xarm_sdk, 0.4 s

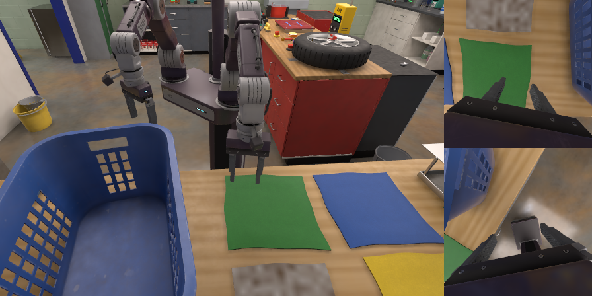R 405 46 1108, 0 0 -100, 0 -100 0, 110. L 368 477 1074, 6 5 -100, 54 -84 -1, 62. Camera 779 731 1570, -60 -50 -63, -65 76 1
right.set_servo_cartesian([404.9, 45.6, 1108.1, 179.9, 0.0, 0.0])
right.set_gripper_position(850)
left.set_servo_cartesian([368.0, 477.1, 1073.5, -179.5, -4.3, 32.5])
left.set_gripper_position(479)

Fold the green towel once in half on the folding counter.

right.set_servo_cartesian([405.1, 45.8, 1108.0, 179.9, 0.0, 0.0])
left.set_servo_cartesian([389.4, 489.0, 1068.4, -180.0, -6.1, 40.4])
